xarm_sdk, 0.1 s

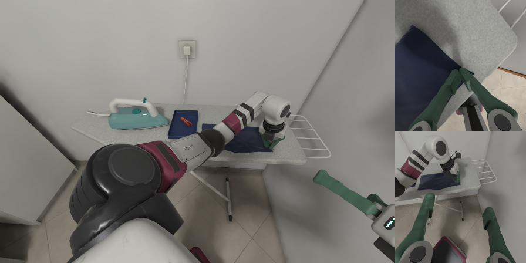R 412 -41 1096, 61 57 -55, 48 -82 -31, 100. L 605 165 905, 24 -10 -96, 21 -97 15, 0. Camera 104 61 1386, 47 53 -70, 75 -66 0
right.set_servo_cartesian([411.8, -41.4, 1096.1, -150.5, -50.8, 6.5])
right.set_gripper_position(850)
left.set_servo_cartesian([604.6, 164.9, 905.2, 170.9, -12.4, 14.0])
left.set_gripper_position(0)

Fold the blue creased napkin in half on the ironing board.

right.set_servo_cartesian([411.7, -41.4, 1096.1, -150.4, -50.8, 6.5])
left.set_servo_cartesian([604.3, 160.1, 900.0, 170.8, -12.3, 14.0])
